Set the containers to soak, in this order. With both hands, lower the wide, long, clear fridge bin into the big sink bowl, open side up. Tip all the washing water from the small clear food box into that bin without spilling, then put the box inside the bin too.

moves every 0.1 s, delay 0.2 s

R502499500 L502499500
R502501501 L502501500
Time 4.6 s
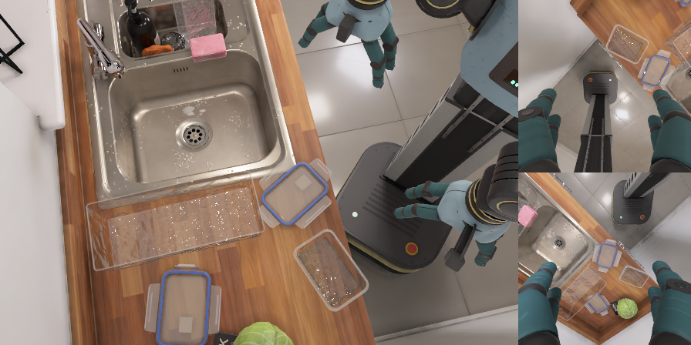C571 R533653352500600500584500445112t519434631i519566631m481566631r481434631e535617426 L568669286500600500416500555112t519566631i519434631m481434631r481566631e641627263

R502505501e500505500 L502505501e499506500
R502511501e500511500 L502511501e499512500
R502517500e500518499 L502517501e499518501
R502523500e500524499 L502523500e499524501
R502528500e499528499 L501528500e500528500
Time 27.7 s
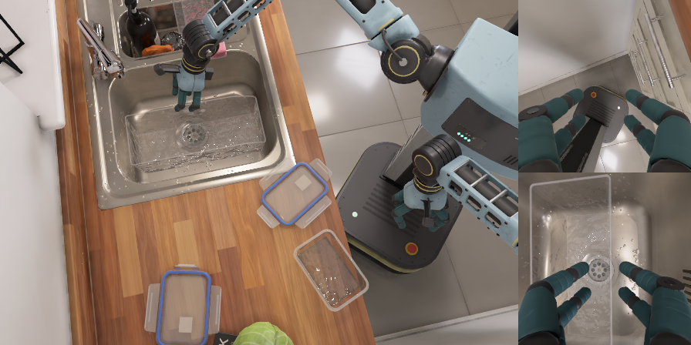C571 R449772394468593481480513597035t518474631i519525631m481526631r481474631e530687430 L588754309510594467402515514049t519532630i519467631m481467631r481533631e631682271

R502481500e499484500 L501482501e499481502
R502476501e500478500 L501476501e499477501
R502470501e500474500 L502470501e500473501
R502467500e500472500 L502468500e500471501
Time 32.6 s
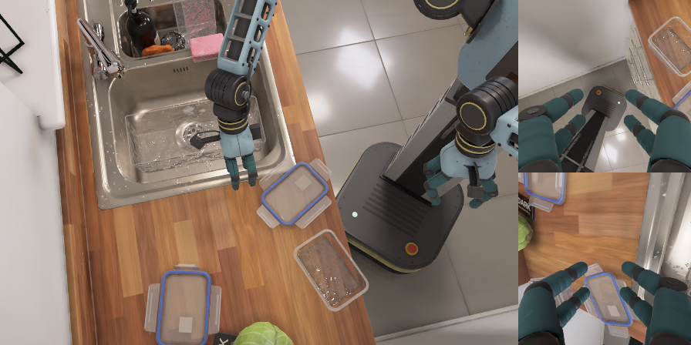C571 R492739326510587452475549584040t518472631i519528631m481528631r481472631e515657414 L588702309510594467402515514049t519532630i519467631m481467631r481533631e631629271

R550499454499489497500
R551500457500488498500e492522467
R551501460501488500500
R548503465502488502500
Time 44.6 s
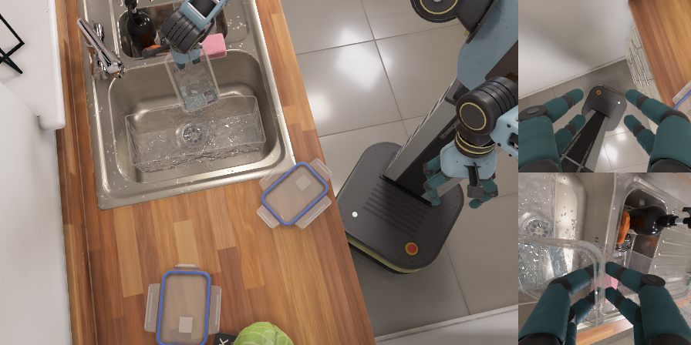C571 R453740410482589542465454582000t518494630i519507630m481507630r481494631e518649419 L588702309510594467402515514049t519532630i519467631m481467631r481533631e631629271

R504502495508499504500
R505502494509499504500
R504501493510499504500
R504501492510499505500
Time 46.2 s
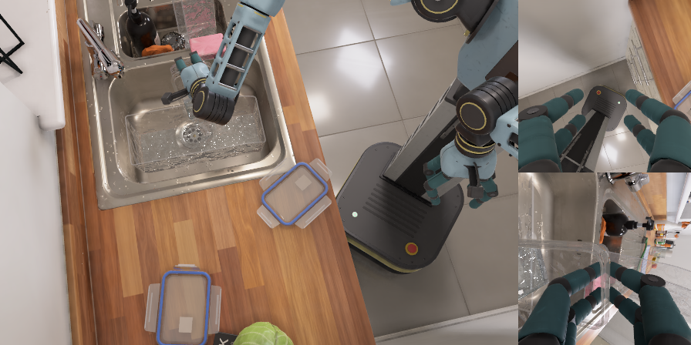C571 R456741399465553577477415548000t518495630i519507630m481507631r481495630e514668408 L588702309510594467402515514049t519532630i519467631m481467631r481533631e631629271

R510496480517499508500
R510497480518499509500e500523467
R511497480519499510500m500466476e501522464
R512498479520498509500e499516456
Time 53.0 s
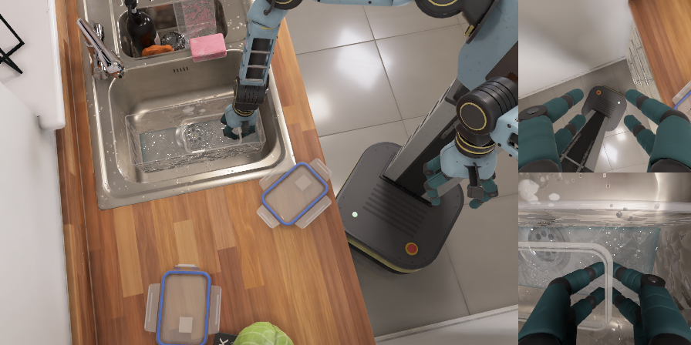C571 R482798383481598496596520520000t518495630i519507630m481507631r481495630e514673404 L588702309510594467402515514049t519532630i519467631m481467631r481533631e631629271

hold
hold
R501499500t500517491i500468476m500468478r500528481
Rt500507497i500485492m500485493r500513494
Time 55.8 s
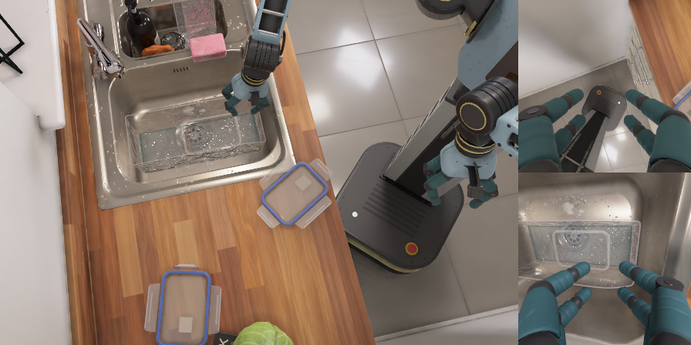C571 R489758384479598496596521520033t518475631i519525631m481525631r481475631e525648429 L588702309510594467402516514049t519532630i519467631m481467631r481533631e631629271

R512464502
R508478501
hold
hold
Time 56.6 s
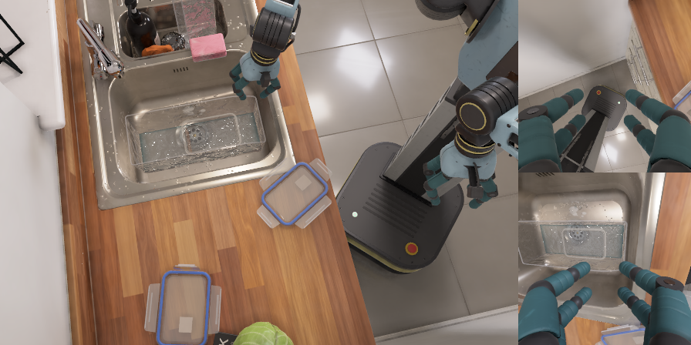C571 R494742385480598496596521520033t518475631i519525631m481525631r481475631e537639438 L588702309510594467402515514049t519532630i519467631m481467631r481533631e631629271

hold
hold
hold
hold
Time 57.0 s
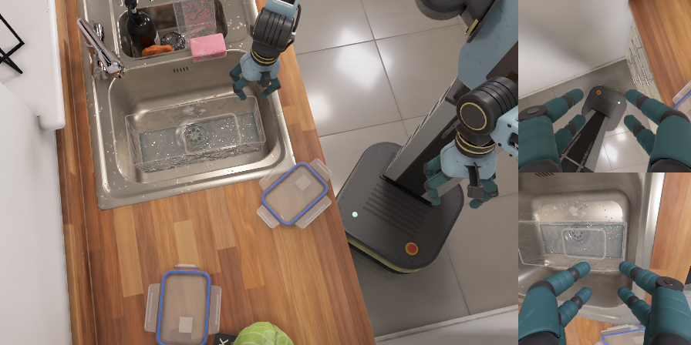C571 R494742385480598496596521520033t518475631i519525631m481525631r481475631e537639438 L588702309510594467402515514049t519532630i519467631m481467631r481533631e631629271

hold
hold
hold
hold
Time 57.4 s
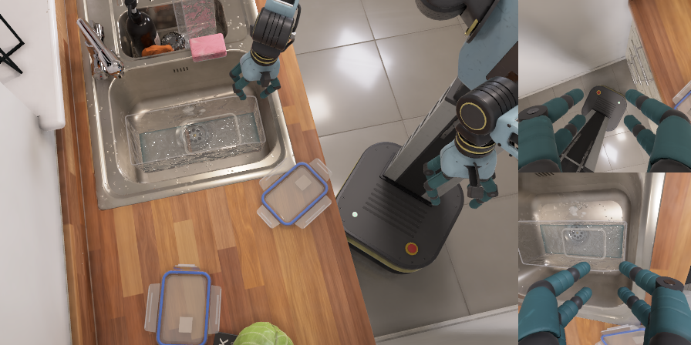C571 R494742385480598496596520520033t518475631i519525631m481525631r481475631e537639438 L588702309510594467402515514049t519532630i519467631m481467631r481533631e631629271

hold
hold
hold
hold
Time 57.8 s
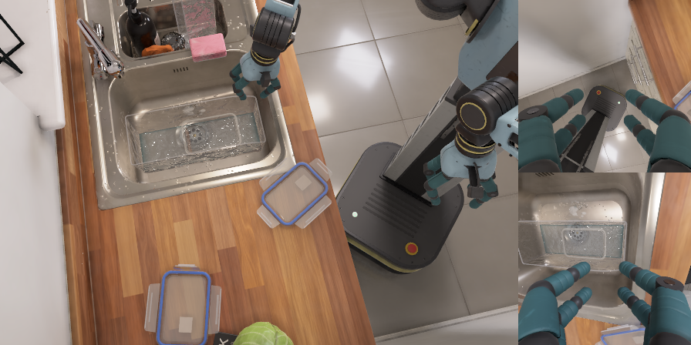C571 R494742385480598496596520520033t518475631i519525631m481525631r481475631e537639438 L588702309510594467402515514049t519532630i519467631m481467631r481533631e631629271

done
